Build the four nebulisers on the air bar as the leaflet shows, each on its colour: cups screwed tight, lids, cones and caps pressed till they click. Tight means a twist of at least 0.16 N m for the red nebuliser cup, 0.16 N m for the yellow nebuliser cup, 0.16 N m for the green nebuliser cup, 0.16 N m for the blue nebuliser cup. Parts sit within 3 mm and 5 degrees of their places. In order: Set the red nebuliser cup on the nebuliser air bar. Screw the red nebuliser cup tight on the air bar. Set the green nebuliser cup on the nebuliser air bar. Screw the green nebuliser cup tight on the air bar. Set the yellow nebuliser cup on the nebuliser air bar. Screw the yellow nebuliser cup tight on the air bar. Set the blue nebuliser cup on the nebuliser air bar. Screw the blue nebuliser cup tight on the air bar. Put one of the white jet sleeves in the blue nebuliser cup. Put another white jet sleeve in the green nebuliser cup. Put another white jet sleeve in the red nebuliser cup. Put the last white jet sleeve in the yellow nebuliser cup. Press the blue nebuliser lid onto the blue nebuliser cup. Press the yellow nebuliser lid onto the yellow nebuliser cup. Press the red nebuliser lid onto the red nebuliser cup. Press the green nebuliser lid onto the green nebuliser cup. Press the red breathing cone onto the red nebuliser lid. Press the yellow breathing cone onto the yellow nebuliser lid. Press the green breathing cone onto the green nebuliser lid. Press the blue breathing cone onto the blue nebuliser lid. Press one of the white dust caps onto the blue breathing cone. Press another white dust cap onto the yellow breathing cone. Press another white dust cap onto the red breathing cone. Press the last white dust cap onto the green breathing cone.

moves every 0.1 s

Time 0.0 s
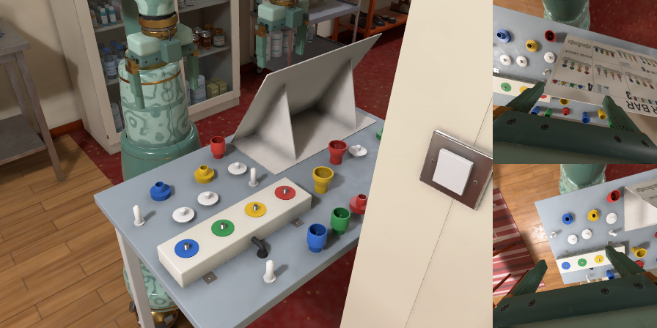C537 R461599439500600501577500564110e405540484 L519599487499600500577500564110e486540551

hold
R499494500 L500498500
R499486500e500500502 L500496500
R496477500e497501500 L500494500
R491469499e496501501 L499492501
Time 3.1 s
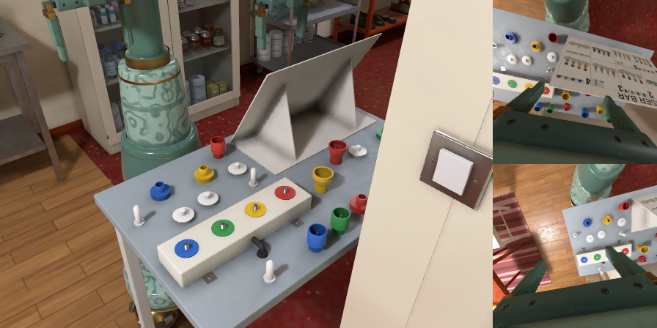C537 R434572433500600500577500564110e393542486 L519588487500600500577500564110e488540552

B500500499
B500502493
B500505484
B500508475
B500511466
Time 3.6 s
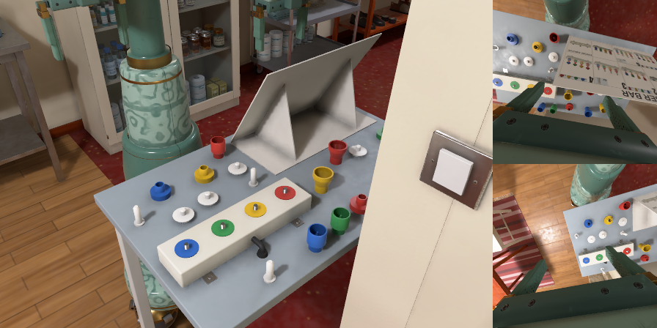C537 R431572434500600501580500560110e393542489 L518588484500600500580500560110e490540551

B500514457
B500516449
B500518442
B500521436
B500522431
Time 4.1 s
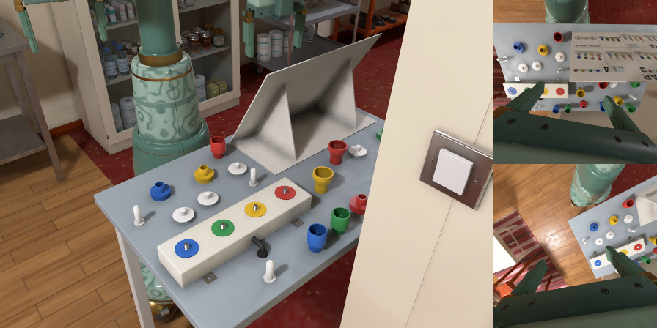C537 R418572441500600501590500543110e392542503 L514588473500600500590500543110e499540544

B501523426
B501525422
R500500500 B500526419
B501526420
B501526420
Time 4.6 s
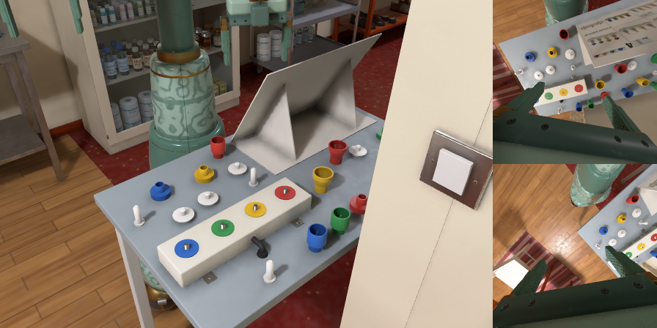C537 R402572456500600500599500515110e395542523 L503588459500600500599500515110e510540531

B501525420
B501524423
B500524426
B500522431
B500520436
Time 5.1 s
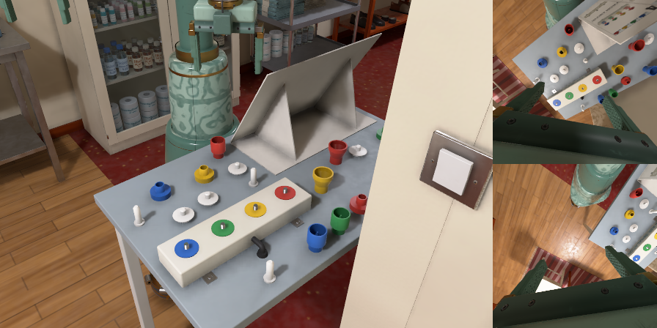C537 R391572475500600500599500486110e403542541 L489588448500600501599500487110e516540516

B500519441
B500517448
B500514457
B500511465
B500508474
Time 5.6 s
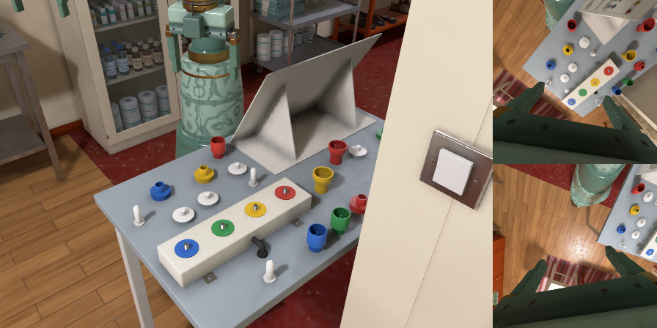C537 R388572488500600500595500468110e411542551 L479588444500600501595500469110e517540505

B500505484
hold
hold
hold
hold
L499498498
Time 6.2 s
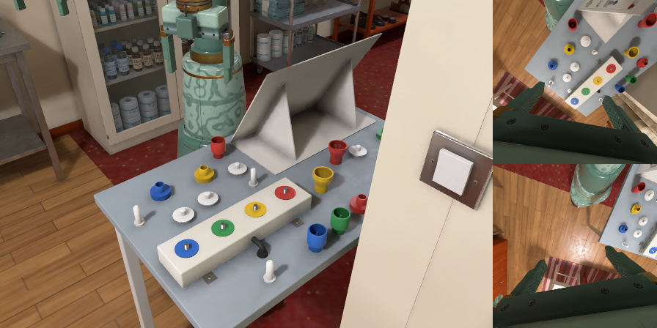C537 R387572490500600500594500466110e413542552 L477588444500600501594500466110e517540504

L494492493498501502500
L486483486495502505500e502497488
L478473479493503507500e505495480
L472465475491505509500e505493474
L466455473489507511500e505490469
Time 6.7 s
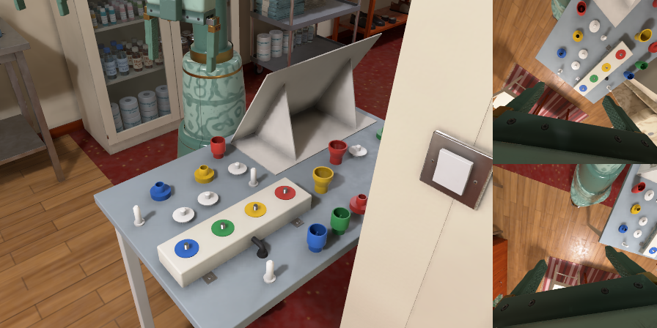C537 R387572490500600500594500466110e413542552 L468577435490599490592505461110e518538496

L461446474489509513500e505486464
L458438478488510514500e506481459
L458434485489512513500e508476456
L459432495490514512500e509471454
L463433505491516511500e511465454
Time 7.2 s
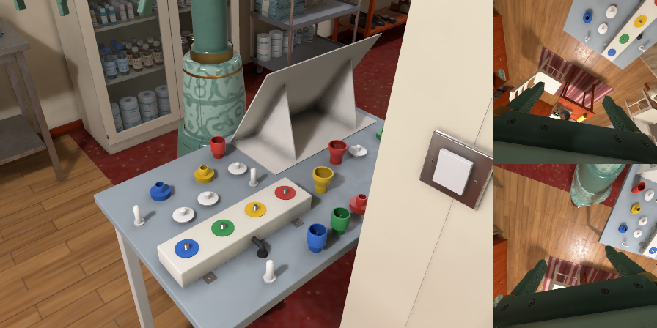C537 R387572490500600500594500466110e413542552 L446544425465590474580514441110e522527474

L468438515493516509500e511460455
L475446524495516506500e511455458
L483455529497515502500e511450461
L493466531500512499500e511446465
L503476531502509495500e512443470
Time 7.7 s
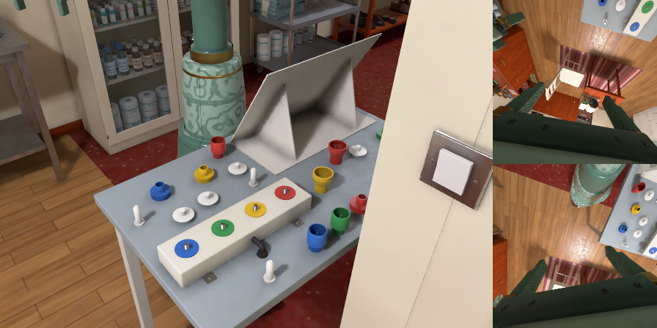C537 R387572490500600500594500466110e413542552 L434517437452585477560513421110e527502452

L513485528503506492500e513442476
L522490524504503490500e514442482
L531495520505499488500e517441487
L538498515506495487500e520442492
Re501500500 L542499511507492487500e520445498
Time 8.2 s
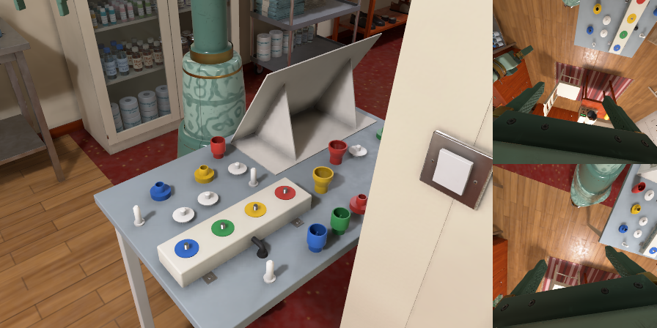C537 R387572490500600500594500466110e413543552 L447513449468593483561507421110e536471443

L545498509508489487500e520447503
L545497507508487488500e522454506
L544497507507485490500e521461509
L540495507507484491500e519463511
L536495507507484492500e517468512
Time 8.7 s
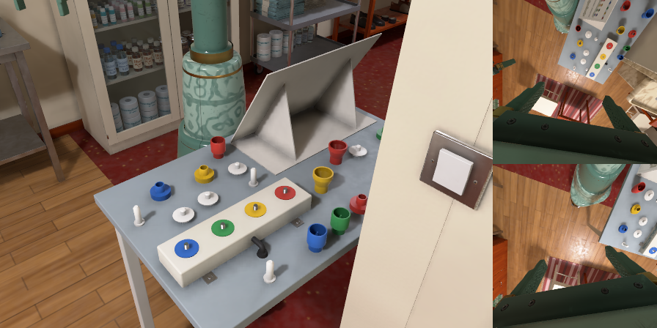C537 R387572490500600500594500466110e412542552 L471512453490599491579503439110e548447447

L531495507506485494500e516473512
L526495507505487495500e513479511
L521495507505488496500e511483510
L516496505504490497500e509487508
L511497504503494498500e506491506
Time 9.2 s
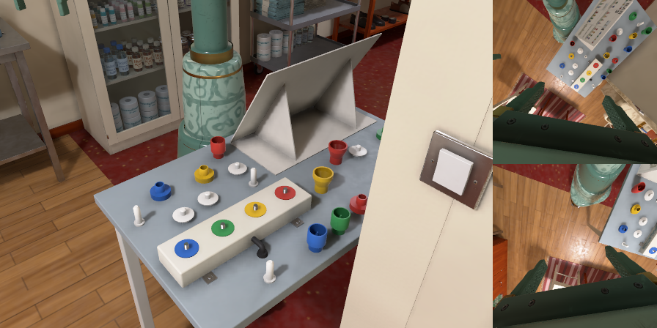C537 R387572490500600500594500466110e413542552 L484510456499600499592501460110e555437453

L507498503502496498500
hold
hold
hold
L500501500
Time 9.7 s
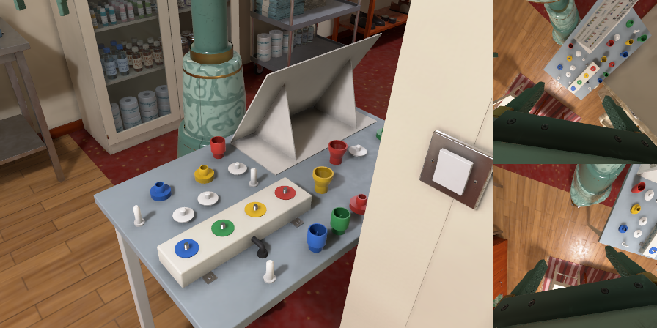C537 R387572490500600500594500466110e413542552 L486509457500600500593500463110e556435454

R500503500e499503501 L500503500
R500507500e499507501 L500507500e500506500
R500511501e501512500 L500511501e501510501
R500515501e501516500 L500514500e501514501
R500518500e501519500 L500518500e501518501
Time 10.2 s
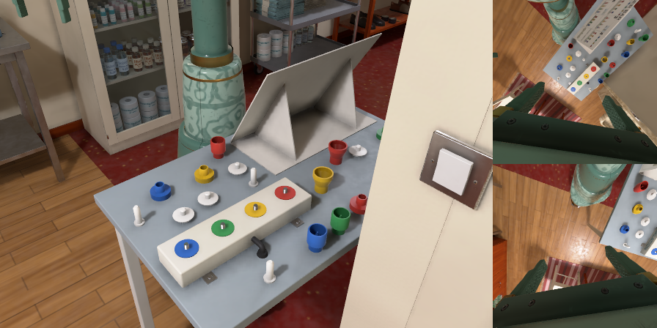C537 R387577490500600500594500466110e412547552 L486514456500600500593500463110e556440454

R500521500e499520501 L500521500e500520500
R500525500e495521504 L500524501e500522499
R500525500e494521504 L500525501e500522499
R500523500e497521503 L500523500e500521500
R500521501e500521501 L500520500e500520500
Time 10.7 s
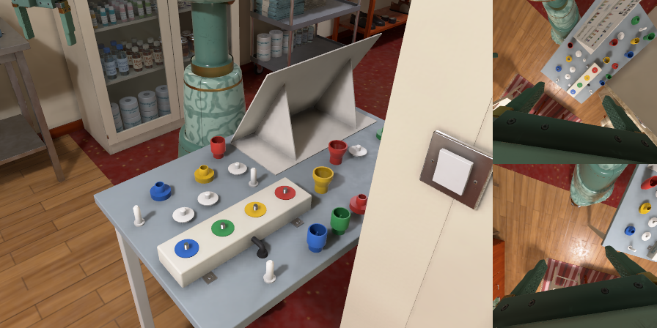C537 R387590490500600500594500466110e411558553 L486527456500600500593500463110e555451453

R500520501e501521500 L500520500e500520500
R501520500e500521500 L500521501e500520500
R500521500e499521500 L500521501e500521500
R500522500e499521501 L500521500e501521500
R500520500e501521500 L500520500e501520500
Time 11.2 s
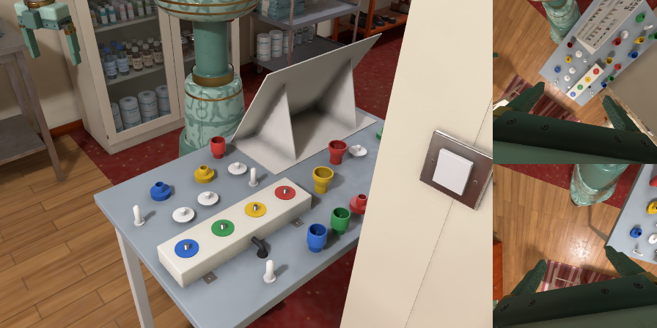C537 R387602490500600500594500466110e410570554 L486539456500600500593500463110e555463453

R500519500e502521499 L500519500e501520500
R500520500e500521500 L500521501e500521500
R500520501e500521500 L500521500e500520500
R500522501e500521500 L500521500e500521500
R500521500e501521499 L500520500e501521500
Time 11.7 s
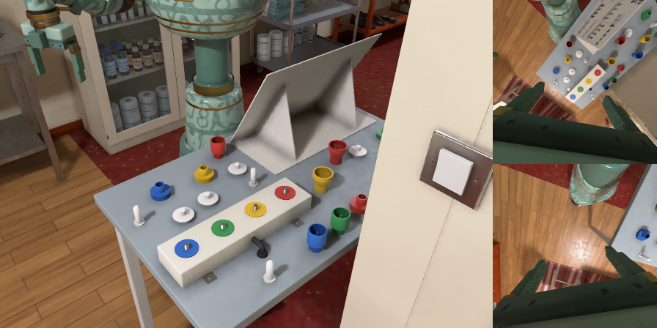C537 R387613490500600500594500466110e411581554 L486550456500600500593500463110e555474453

R500521500e500521500 L500521501e500521499
R500520500e500521500 L500520501e500520499
R500520501e500521500 L500521500e500520499
R500520501e502521499 L500520500e501520500
R500520500e501521499 L500520501e501520499
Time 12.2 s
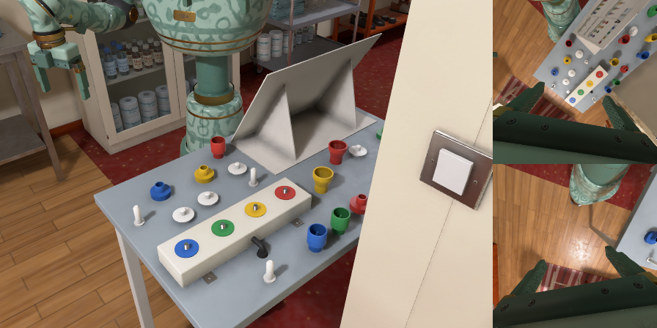C537 R387624490500600500594500466110e411593553 L486562456500600500593500463110e555485452

R500520500e500521499 L500520501e500520499
R500522500e499521500 L500522500e500521499
R500521500e500521500 L500521500e500521499
R500521500e500521500 L500520500e500521498
R500520500e500521500 L500520500e500520499
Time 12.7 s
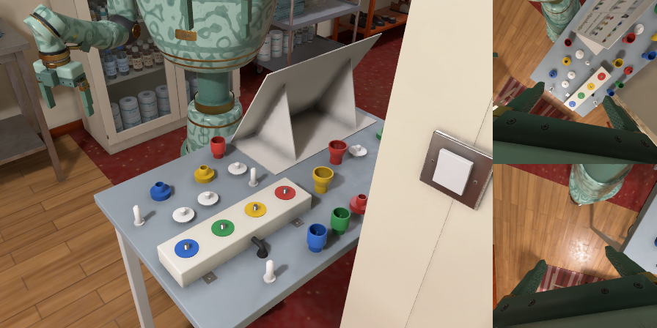C537 R387636490500600500594500466110e411605553 L486573456500600500593500463110e555496451

R501519501e502521499 L500519500e500519499
R500520501e502522499 L500520501e500520498
R500521500e501521499 L500521501e500521498
R500520500e502521498 L500520501e500520498
R500515500e507521495 L500515500e501517500
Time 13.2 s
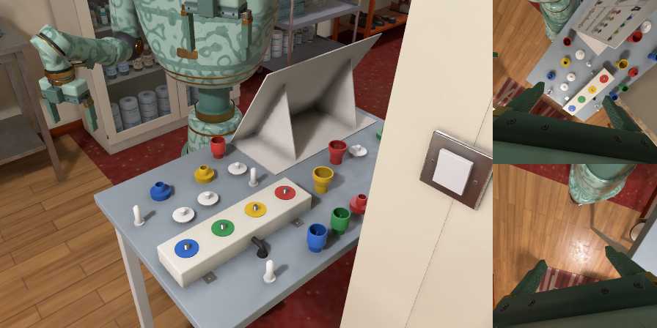C537 R387647490500600500594500466110e412616553 L486584456500600500593500463110e555507450

R500511500e509518493 L500511500e501514500
R500508500e505511496 L500508501e501509500
R501504500e500504500 L500504501e500503500
Re499501501
hold
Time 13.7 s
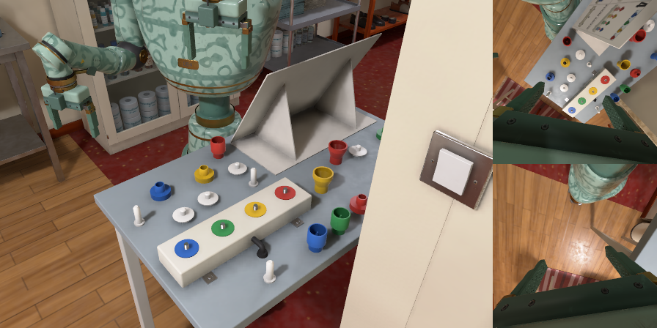C537 R387651490500600500594500466110e414622551 L486588457500600500593500463110e555511450

hold
L500501500500501500460
L500502505500503501460
L499505511500505501460
L498516517500508500488
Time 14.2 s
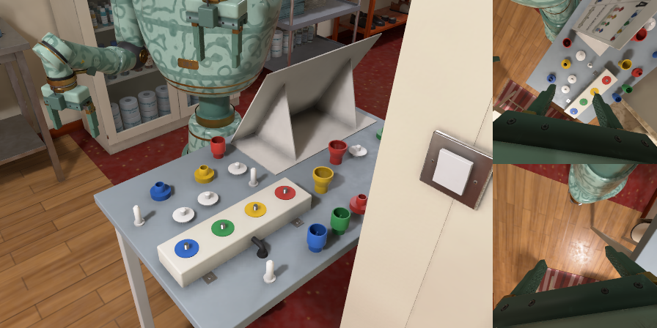C537 R387651490500600500594500466110e414622551 L485589459499600500591501459069e555512450

L497529521500510500500
L497539524500511500500
L498543525500512500500
L498544526500512501500
L497544525500511501500
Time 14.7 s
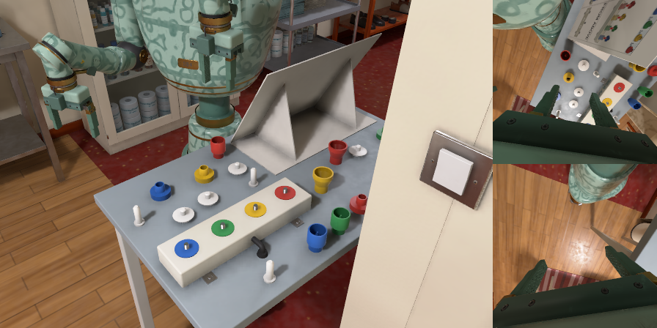C537 R387651490500600500594500466110e414622551 L484610471500600500581500441058e543523442

L497544525500511500500
L497544525500512500500
L498543524500512501500
L498540521500511501500
L499534517500509500500
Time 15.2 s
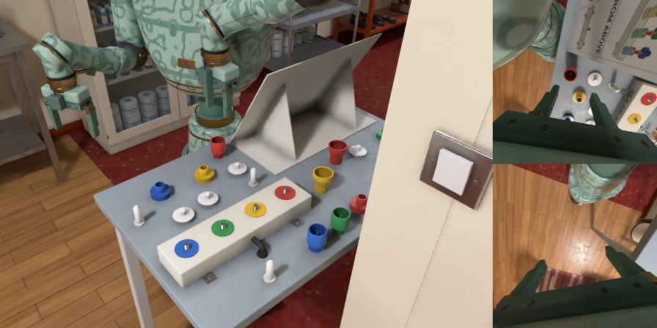C537 R387651490500600500594500466110e414622551 L482633484500600500566500425058e527544438

L499529512499506500500
L500521506500503501500
L500514502
L500508500500500500500
L500505500
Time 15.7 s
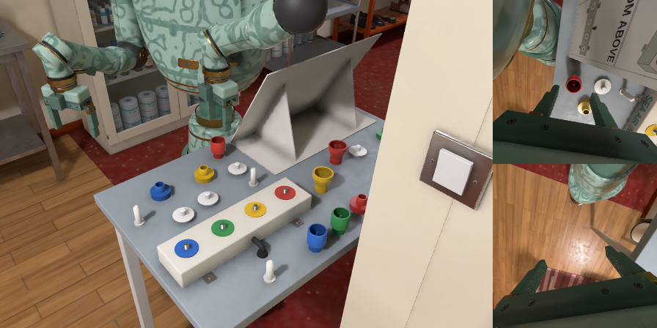C537 R387651490500600500594500466110e414622551 L481644487500600500562500421058e524555439

hold
L500501501
hold
hold
hold
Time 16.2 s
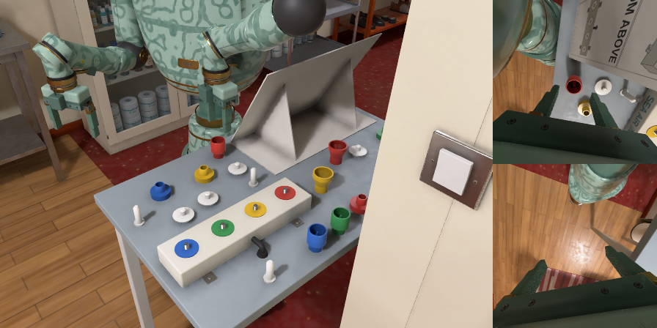C537 R387651490500600500594500466110e414622551 L481645487500600500562500421058e524555439

L498506499499500500500
L497513498e504518503
L497519499499500500500e509527505
L499522499498500500500e507527506
L499524500e508527507
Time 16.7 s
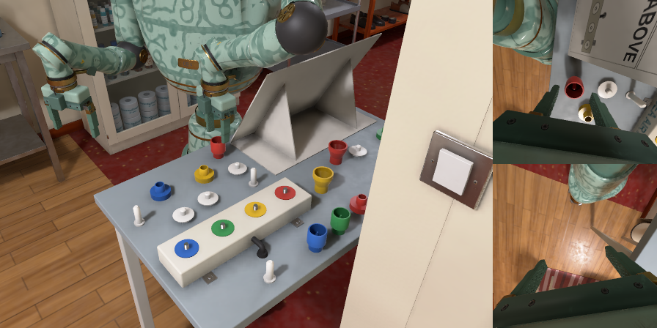C537 R387651490500600500594500466110e414622551 L480654486500600498562498421058e525565441

L500524500e511527509
L500520500e509520507
L501514500
L501508501
L500504501
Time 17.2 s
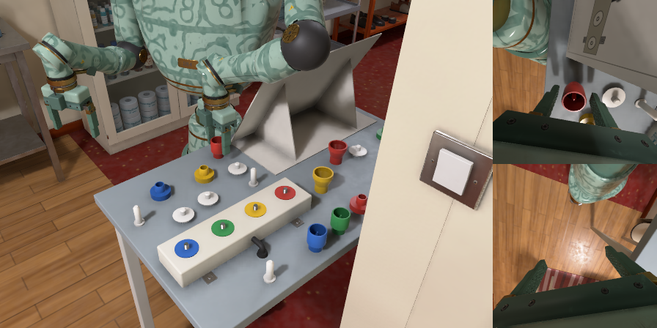C537 R387651490500600500594500466110e414622551 L480662486500600498562498421058e528574444

hold
L500500500
L500500500500500500471
hold
hold
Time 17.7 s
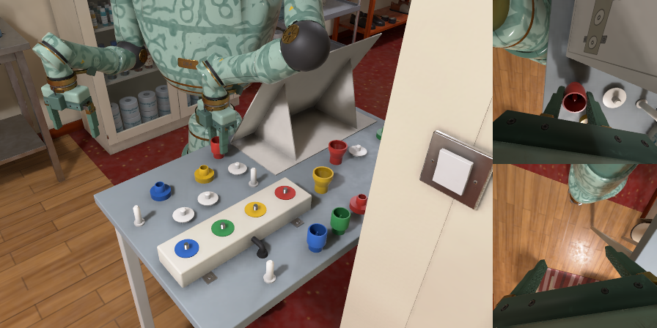C537 R387651490500600500594500466110e414622551 L480662486500600498562498421039e528574444

hold
L500498500
L500494500
L500488500
L500481500
L500478500
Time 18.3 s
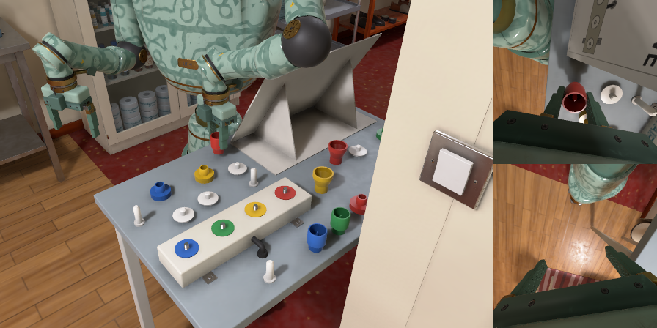C537 R387651490500600500594500466110e414622551 L480657486500600498562498421039e528571443

L500486501
hold
hold
hold
L501492496500496500500
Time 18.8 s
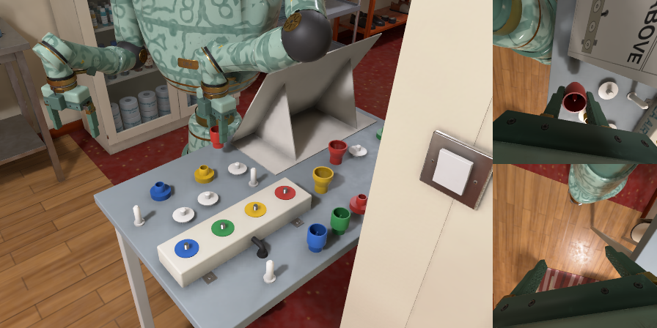C537 R387651490500600500594500466110e414622551 L480653486500600498562498422039e528569442

L502484491500492500500
L505479481500488500500
L507478470500485500500
L509479461500483501500
L511481457500483500500
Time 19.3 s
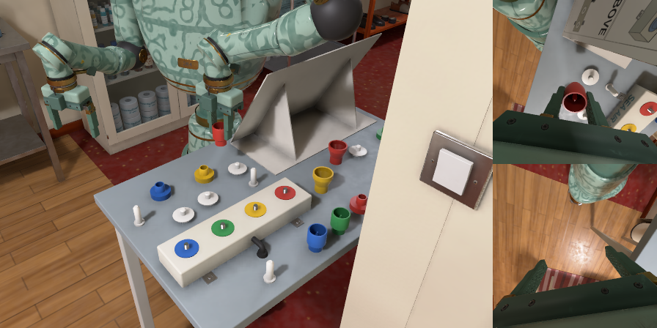C537 R387651490500600500594500466110e414622551 L484642471499600498580499441039e540558440

L514481455500482500500
L518481456500482500500
L523481458500483500500
L527481462500483500500
L533480466500483500500
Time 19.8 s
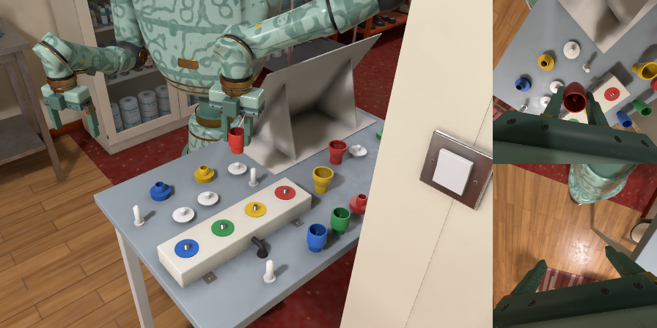C537 R387651490500600500594500466110e414622551 L496632449499600499595500470039e560547445

L537481470500483499500
L540485474500483499500
L542490476500483499500
L539502479499483500500
L533516483499483500500
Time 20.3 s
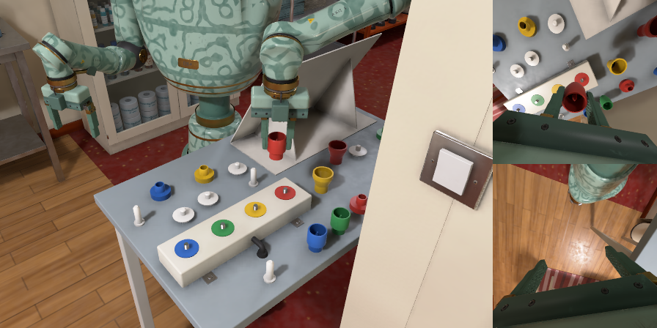C537 R387651490500600500594500466110e414622551 L518628436499600498600501502039e580543458

L521524489500486499500
L510526495500490499500
L502521499
L500515500
L500508501e497500497
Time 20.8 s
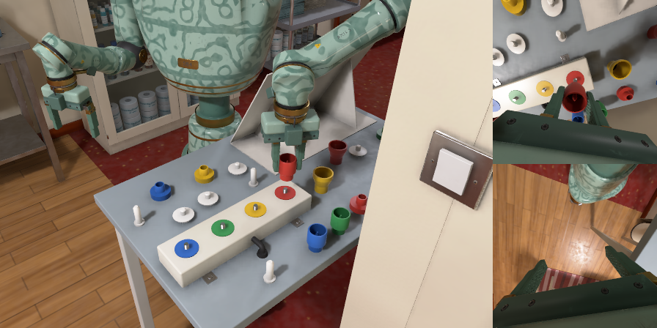C537 R387651490500600500594500466110e414622551 L522639434501600499599500514039e580548459

L500504501
L500502500
hold
hold
hold
L500504501500499500500
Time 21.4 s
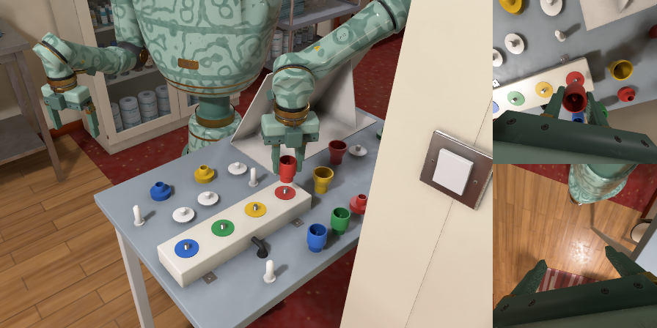C537 R387651490500600500594500466110e414622551 L522640434500600499599500514039e580547458

L499509502
L500510502
L500510501500500500500
L500510500
L500510500
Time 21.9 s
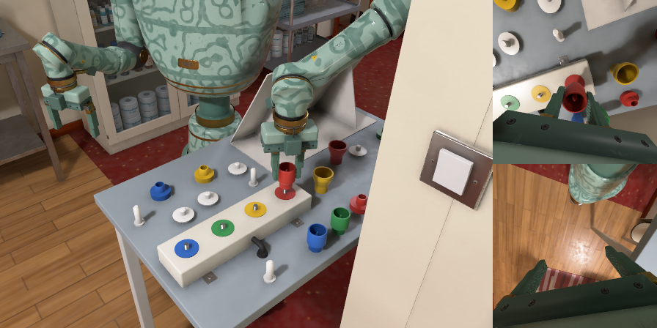C537 R387651490500600500594500466110e414622551 L522646434501600499599500515039e578550457

L500509500
L500507500
L500505500
L500503500
L501502500e501505502
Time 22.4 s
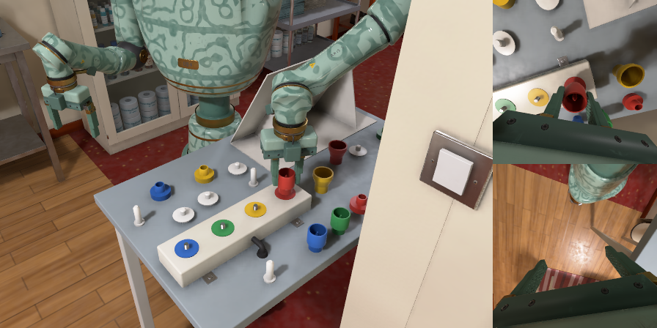C537 R387651490500600500594500466110e414622551 L522649434500600499599500515039e577551456

R500500500 L501503500e502507503
hold
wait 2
L500503500
L500502500500502500500
L500502500500514500500
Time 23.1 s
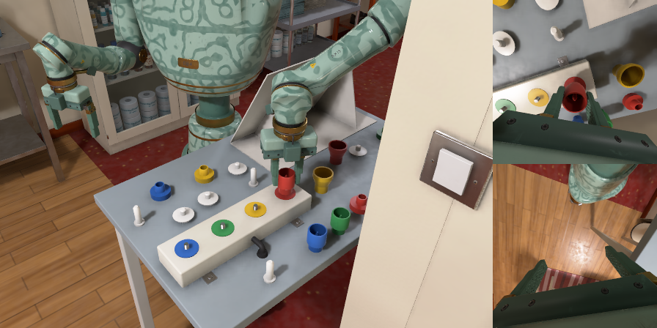C537 R387651490500600500594500466110e414621552 L522649434500600499599500514038e577553457

L500502500500527500500
L501502500500540500500
L501502500500548500500
L501502500500552500500
L501502499499552500500e499499499
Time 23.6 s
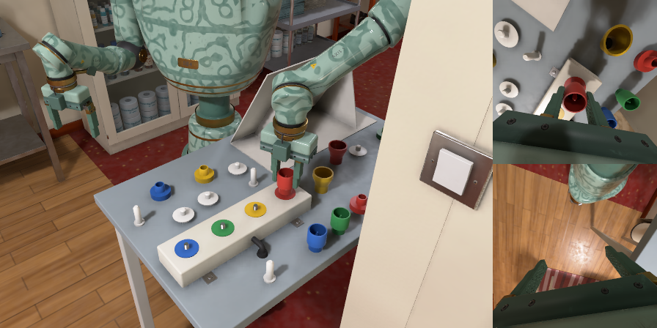C537 R387651490500600500594500466110e414621551 L522649434500600499582499443038e578553457

L501502499499553500500
L501502499500553499500
L501502499499552499500
L501502498499553500500
L501502498499553500500e498498498
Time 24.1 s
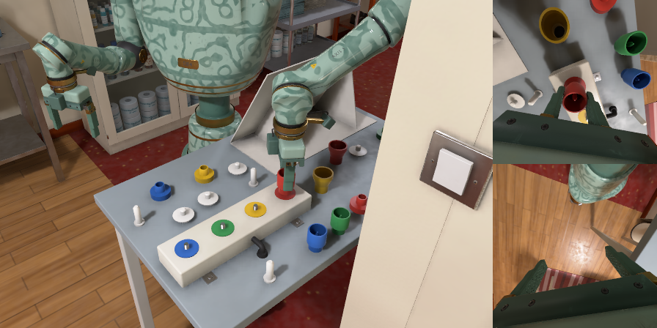C537 R387651490500600500594500466110e414622551 L522649434500600499499499400039e577553457

L501502498499553500500
L501502498499552500500
L501502497499553500500
L501502497499553500500
L500502497499552500500
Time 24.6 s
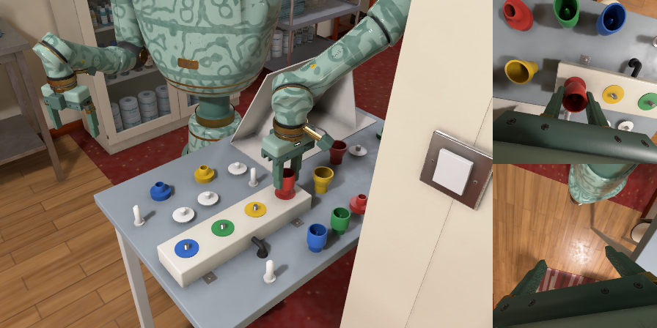C537 R387651490500600500594500466110e414622551 L522649434501600500416500446038e577552456

L500502497499553500500
L500502497499553500500e498498498
L500502497499553500500
L499502497499552500500
L499502498499552501500
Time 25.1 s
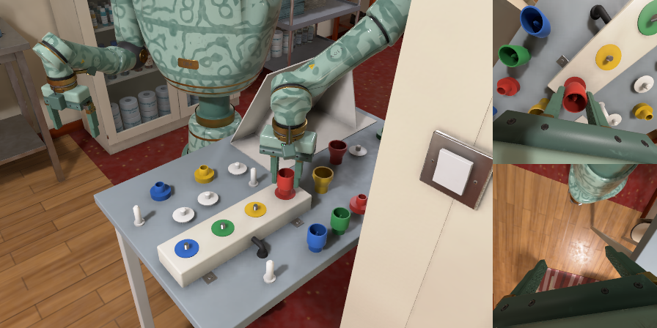C537 R387651490500600500594500466110e414622551 L522649434501600500408501539038e576552456

L499502498499553501500
L499502498499553501500e497499498
L499502498499550501500
L499502498499537500500
L499502498500522500514
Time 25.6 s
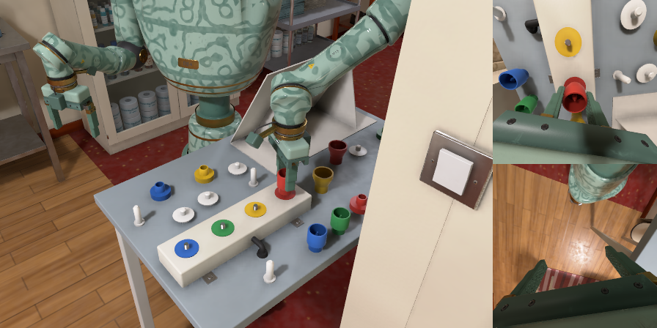C537 R387651490500600500594500466110e414622551 L521649434501600499472501596038e576552455

L499502498500510501511
hold
L500499501499501500500
L500499501499498500500
L501499500500486500500
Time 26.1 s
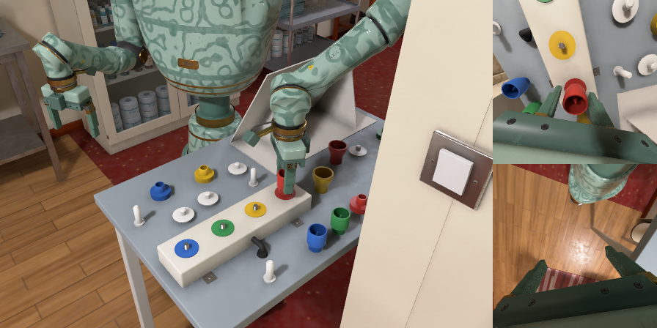C537 R387651490500600500594500466110e414622551 L521650434500600498480502598049e576552455

L501499500500471500500
L501499501500458500500
L500499501500450500500
L500499501500447500500e499499499
L500499500500446500500
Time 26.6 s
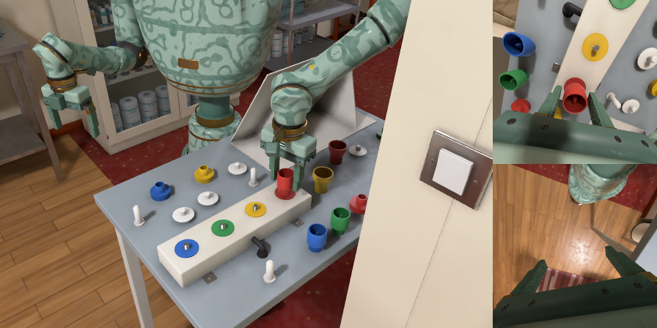C537 R387651490500600500594500466110e414622551 L522650434501600499417501555049e577552456

L500499500500446500500
L501500501500445500500
L500500501500445501500
L500499500500446501500e500499500
L500499500500446500500
